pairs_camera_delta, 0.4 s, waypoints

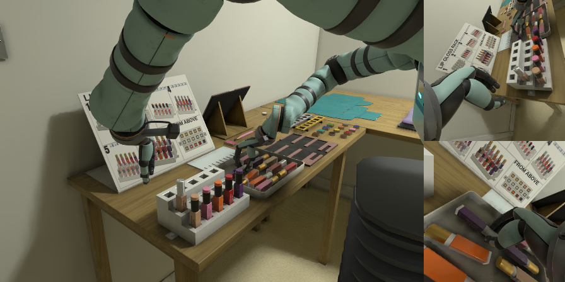R 100 85 992, -10 96 26, -73 -24 64, 13, tips 13 28 103, 17 53 104, 3 54 105. L -130 66 626, 1 93 37, 6 37 -93, 21, tips 13 -22 104, 18 -56 105, 4 -56 105. Base. Camera 466, 0 -93 -37

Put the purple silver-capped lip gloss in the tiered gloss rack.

R: position x=-18 y=-42 z=-13 rotation rx=+20.3 ry=-17.0 rz=-5.0 grip=-13 thumb thumb_x=+1 thumb_y=+13 thumb_z=-5 index index_x=-1 index_y=-8 index_z=-2 middle middle_x=+0 middle_y=-5 middle_z=-2 | L: position x=+0 y=+0 z=+0 grip=+1 thumb thumb_x=+0 thumb_y=+0 thumb_z=+0 index index_x=+0 index_y=+0 index_z=+0 middle middle_x=+0 middle_y=+0 middle_z=+0
